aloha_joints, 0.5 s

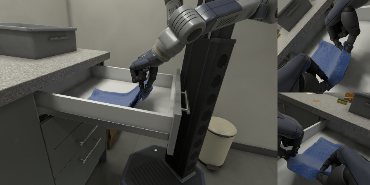R joints -17 -49 -31 97 96 43 -48, 159 -54 867, 21 36 -91, 87 -50 0, 0, tips 16 39 123, 16 58 124, 7 45 63, -10 43 56, -22 42 51. L joints 14 -34 -21 104 -154 56 105, 225 29 867, 0 0 -100, -42 91 0, 0, tips 15 -37 125, 16 -54 126, 6 -45 63, -10 -43 56, -22 -41 51. Torso joints 766. Camera 495 420 1067, -49 -77 -41, -85 52 7
[0.236, -0.589, -0.363, 1.812, -2.690, 0.986, 1.838, 0.00, 0.015, -0.037, 0.125, 0.016, -0.054, 0.126, 0.006, -0.045, 0.063, -0.010, -0.043, 0.056, -0.022, -0.041, 0.051, -0.303, -0.858, -0.535, 1.696, 1.671, 0.755, -0.839, 0.00, 0.016, 0.039, 0.123, 0.016, 0.058, 0.124, 0.007, 0.045, 0.063, -0.010, 0.043, 0.056, -0.022, 0.042, 0.051, 0.766]

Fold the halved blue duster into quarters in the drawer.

[0.237, -0.597, -0.370, 1.851, -2.708, 1.014, 1.861, 0.00, 0.021, -0.079, 0.101, 0.026, -0.011, 0.098, 0.006, -0.045, 0.063, -0.010, -0.043, 0.056, -0.021, -0.041, 0.051, -0.305, -0.881, -0.538, 1.739, 1.681, 0.759, -0.869, 0.00, 0.020, 0.074, 0.103, 0.023, 0.023, 0.103, 0.007, 0.044, 0.063, -0.011, 0.044, 0.055, -0.021, 0.042, 0.051, 0.766]
